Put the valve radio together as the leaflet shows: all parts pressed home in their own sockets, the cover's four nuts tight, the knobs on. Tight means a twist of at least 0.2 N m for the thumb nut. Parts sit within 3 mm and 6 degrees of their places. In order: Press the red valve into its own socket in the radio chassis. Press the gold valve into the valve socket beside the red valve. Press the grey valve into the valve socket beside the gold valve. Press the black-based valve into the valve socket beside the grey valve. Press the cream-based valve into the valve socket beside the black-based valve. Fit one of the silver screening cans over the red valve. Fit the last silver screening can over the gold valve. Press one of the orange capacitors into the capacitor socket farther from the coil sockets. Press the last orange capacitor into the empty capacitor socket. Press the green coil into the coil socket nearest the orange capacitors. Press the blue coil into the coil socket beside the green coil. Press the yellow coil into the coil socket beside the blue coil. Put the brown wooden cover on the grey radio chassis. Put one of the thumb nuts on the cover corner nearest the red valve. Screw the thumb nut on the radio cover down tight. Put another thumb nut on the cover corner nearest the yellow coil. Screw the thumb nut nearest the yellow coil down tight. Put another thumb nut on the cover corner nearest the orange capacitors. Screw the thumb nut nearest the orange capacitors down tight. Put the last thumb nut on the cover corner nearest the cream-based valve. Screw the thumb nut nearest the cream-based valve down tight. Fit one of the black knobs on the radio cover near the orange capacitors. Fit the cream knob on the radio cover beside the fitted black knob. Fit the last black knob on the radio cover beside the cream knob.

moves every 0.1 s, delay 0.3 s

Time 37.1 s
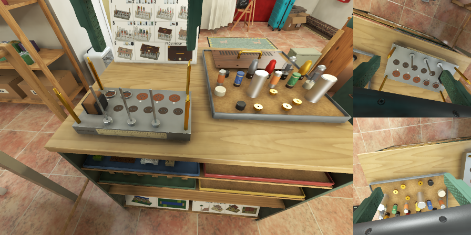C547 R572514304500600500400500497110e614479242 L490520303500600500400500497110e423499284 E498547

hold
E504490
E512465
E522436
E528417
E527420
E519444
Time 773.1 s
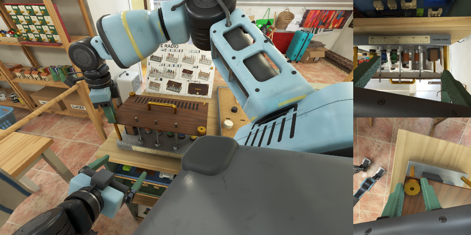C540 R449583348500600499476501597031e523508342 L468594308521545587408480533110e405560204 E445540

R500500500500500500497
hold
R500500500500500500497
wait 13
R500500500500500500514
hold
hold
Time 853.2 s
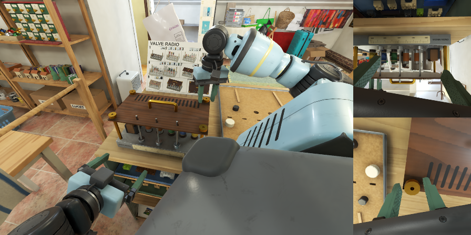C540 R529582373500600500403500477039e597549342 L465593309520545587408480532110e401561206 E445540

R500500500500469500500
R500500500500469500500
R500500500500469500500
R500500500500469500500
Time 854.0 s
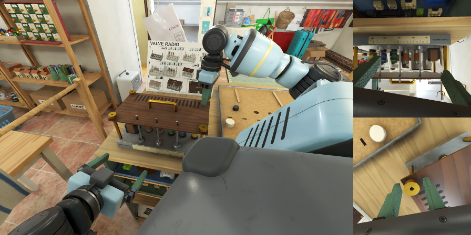C540 R529582372500600500460500408039e596549342 L465593309520545587408480532110e401561206 E445540

R500500501500469500500
R500500500500469500500
R500500500500476500500
R500500500500488500500
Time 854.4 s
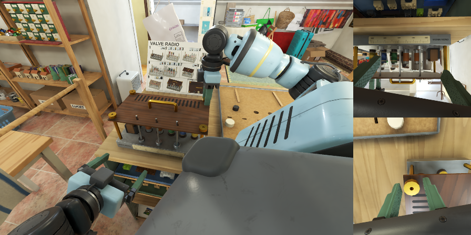C540 R529582373499600500506500400039e596550342 L465593309520545587408480532110e401561206 E445540

hold
hold
hold
hold
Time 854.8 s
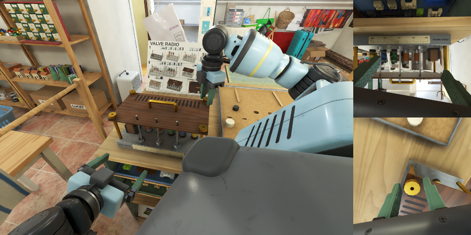C540 R529582373499600500538500408039e596550342 L465593309520545587408480532110e401561206 E445540

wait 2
R500500500500500500497
hold
R500500500500500500497
hold
R500500500500500500497
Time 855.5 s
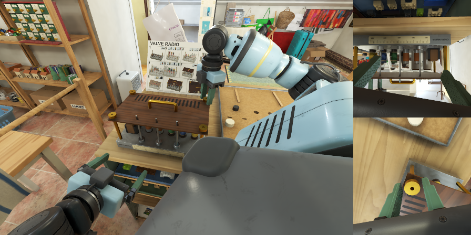C540 R529582373499600500538500408036e596550342 L465593309520545587408480532110e401561206 E445540

hold
R500500500500500500497
hold
R500500500500500500497
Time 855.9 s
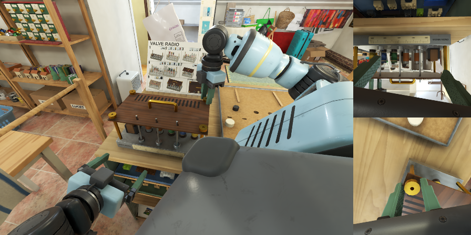C540 R529582373499600500538500408030e596550342 L465593309520545587408480532110e401561206 E445540

hold
R500500500500500500497
hold
R500500500500500500497
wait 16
R500500500500508500500
R500500500500523500500
R500500500500533500500
R500500500500537500500
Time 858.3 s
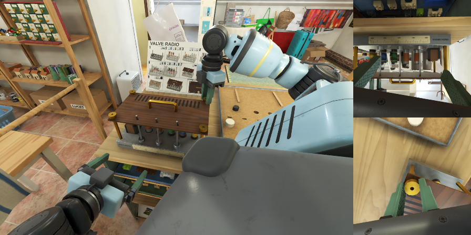C540 R529582373499600500538500408025e596550342 L465593309520545587408480532110e401561206 E445540

R500500500500537500500
R500500500500537500500
R500500500500537500500
R500500500500537500500
